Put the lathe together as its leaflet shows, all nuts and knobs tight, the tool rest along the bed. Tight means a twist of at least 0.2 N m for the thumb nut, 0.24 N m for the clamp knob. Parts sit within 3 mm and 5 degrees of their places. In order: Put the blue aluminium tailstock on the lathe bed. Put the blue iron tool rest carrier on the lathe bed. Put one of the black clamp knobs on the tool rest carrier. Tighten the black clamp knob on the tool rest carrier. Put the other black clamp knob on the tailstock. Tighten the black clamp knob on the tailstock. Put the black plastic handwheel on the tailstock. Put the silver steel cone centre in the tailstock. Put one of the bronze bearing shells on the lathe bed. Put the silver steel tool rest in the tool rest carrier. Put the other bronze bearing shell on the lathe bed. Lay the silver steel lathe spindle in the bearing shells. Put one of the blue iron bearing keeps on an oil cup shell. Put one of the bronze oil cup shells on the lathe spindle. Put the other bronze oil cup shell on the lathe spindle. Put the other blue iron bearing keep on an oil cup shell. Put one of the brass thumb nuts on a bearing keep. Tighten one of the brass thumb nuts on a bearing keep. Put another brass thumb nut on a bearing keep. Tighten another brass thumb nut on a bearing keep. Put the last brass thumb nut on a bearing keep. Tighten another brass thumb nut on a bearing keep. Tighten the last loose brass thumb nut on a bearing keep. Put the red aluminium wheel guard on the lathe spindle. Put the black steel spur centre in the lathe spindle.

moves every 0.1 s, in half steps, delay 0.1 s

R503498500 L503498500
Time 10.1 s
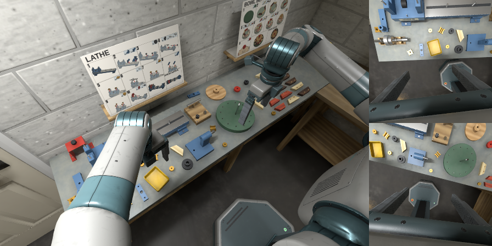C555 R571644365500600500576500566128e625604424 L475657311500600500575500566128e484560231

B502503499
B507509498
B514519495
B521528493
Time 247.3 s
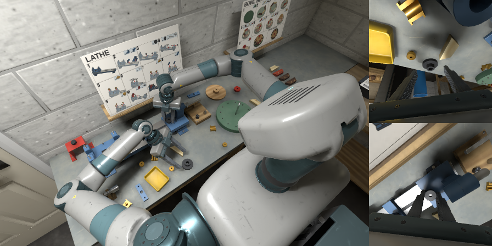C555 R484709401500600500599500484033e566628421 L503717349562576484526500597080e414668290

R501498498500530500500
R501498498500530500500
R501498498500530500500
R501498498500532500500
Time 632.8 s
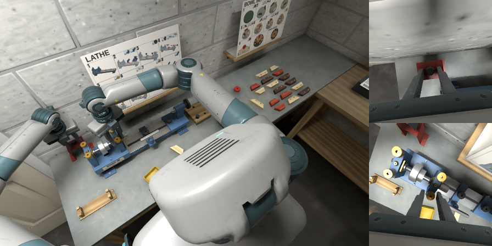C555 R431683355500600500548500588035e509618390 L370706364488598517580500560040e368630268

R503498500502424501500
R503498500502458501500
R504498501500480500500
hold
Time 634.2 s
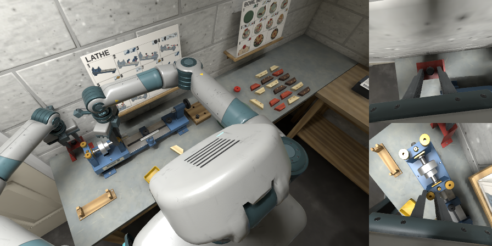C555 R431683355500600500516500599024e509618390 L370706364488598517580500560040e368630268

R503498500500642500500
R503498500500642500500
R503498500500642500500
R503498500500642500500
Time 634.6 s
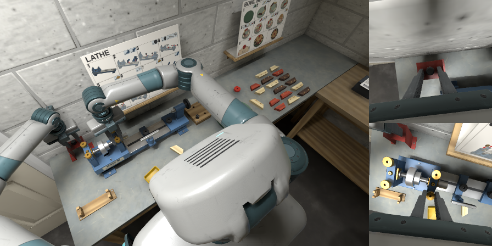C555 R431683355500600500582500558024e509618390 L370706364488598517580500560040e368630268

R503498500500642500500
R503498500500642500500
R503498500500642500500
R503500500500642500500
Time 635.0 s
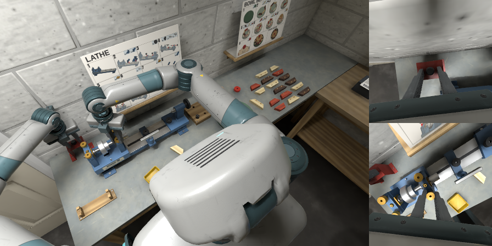C555 R431684355500600500598500481024e509619390 L370706364488598517580500560040e368630268

R503498500500642500500
R503498500500644500500e500518497
R501498498500644500500
R501498498500644500500
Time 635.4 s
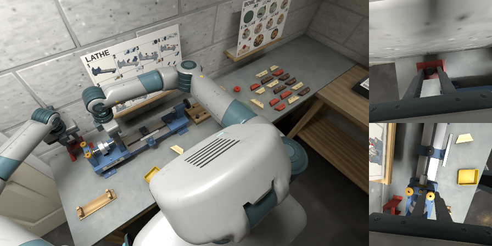C555 R431684355500600500554500416024e509621390 L370706364488598517580500560040e368630268

R503498500500642500500
R503498500500642500500
R503498500502642501500
R503498500502642501500
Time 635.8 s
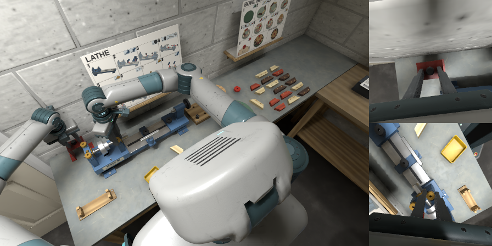C555 R431684355501600500476500403024e508623390 L370706364488598517580500560040e368629268

R503498500502642501500
R503498500500642500500
R503498500500642500500
R502498501500642500500
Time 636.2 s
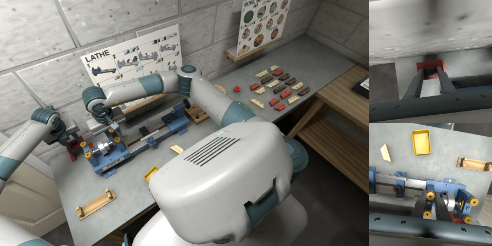C555 R431684355500600500413500450024e508626389 L370706364488598517580500560040e368629268

R502498501502642501500
R502498501502636501500
R502498501500598500500
R502498501500554500500
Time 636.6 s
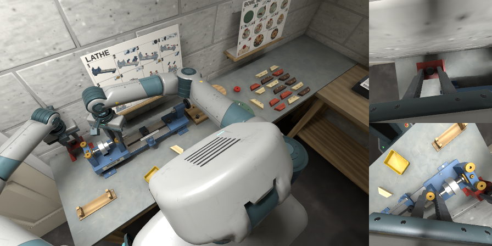C555 R431684355500600500404500528024e508628389 L370706363488598517580500560040e368629268

hold
hold
hold
hold
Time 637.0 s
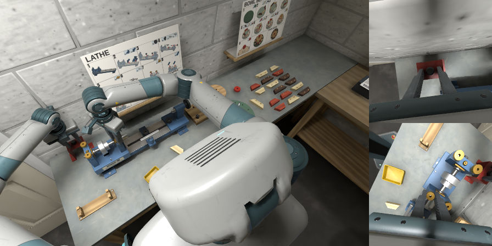C555 R431684355500600500413500550024e508629388 L370706364488598517580500560040e368629268

R503498500500500500500
hold
hold
hold
R503498500500500500500
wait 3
R503498500500500500515
R503498500500500500511
hold
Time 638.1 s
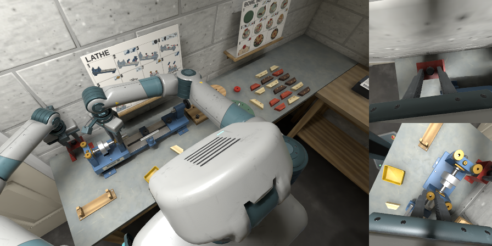C555 R431684355500600500414500551028e508629389 L370706364488598517580500560040e368629268

hold
R504498498500490500500
R504496498502450501500
R503496500502408501500
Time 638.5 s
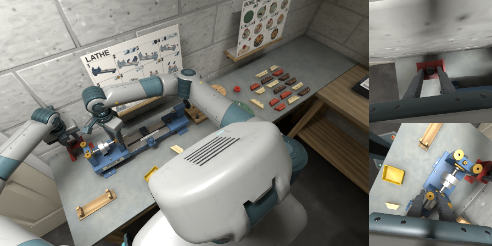C555 R431684355500600500413500550035e508629388 L370706364488598517580500560040e368629268

R503496500500378500500
R503498500500366500500
R503498500500362500500
R503498500500362500500
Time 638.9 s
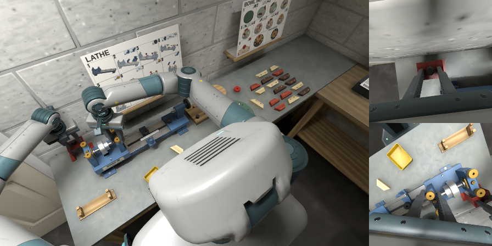C555 R431683355500600500400500494035e508626389 L370706364488598517580500560040e368629268

R503498500500362500500
R503498500500362500500
R504498498500362500500
R504498498500362500500
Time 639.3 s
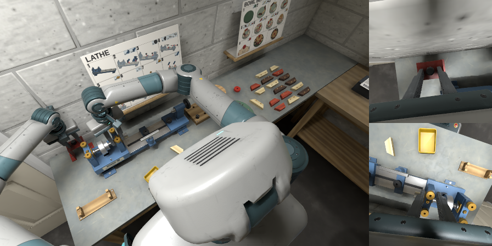C555 R431683355500600500434501425035e508624389 L370706364488598517580500560040e368629268

R503498500500362500500
R503498500500362500500
R503498500500362500500
R504498498498360499500
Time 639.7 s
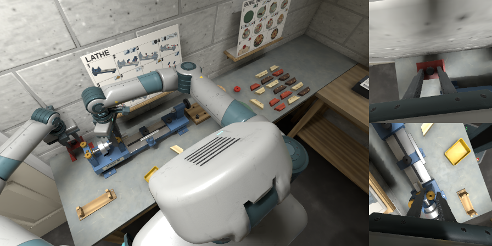C555 R431683355500600501507501400035e508622390 L370706364488598517580500560040e368629268

R504498498498360499500
R504498498500362500500
R503498500500362500500
R503498500500362500500
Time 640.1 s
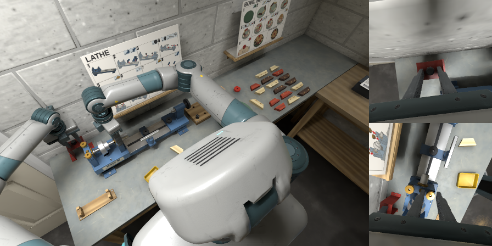C555 R431684355500600500576500435035e508620390 L370706364488598517580500560040e368629268

R503498500500362500500
R501498498500362500500
R503498500500362500500
R503498500500360500500
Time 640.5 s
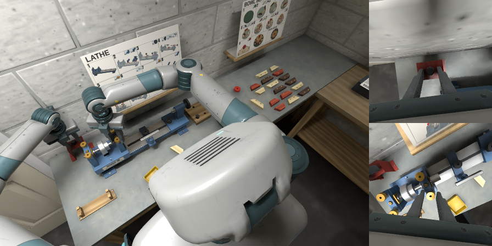C555 R431684355500600501600500508035e509618390 L370706364488598517580500560040e368629268

R504498498500360500500
R504498498500362500500
R504498498500362500500
R503498500500368500500
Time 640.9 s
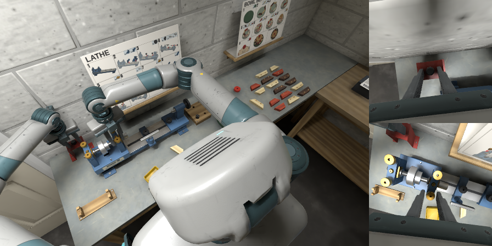C555 R431684355500600500564500577035e509617390 L370706364488598517580500560040e368629268

R503498500500392500500
R503498500500424500500
R503498500500458500500
hold
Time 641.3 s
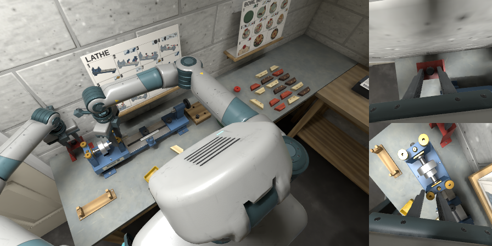C555 R431684355500600500505500600035e509617390 L370706364488598517580500560040e368629268

hold
R504498498500498500465
hold
hold
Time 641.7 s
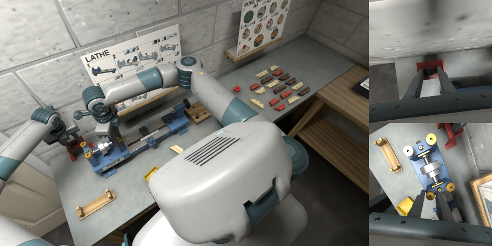C555 R431684355500600500497500600024e509616390 L370706364488598517580500560040e368629268

R503498500
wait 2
R503498500500546500500
R503498500500590500500
R503498500500626500500
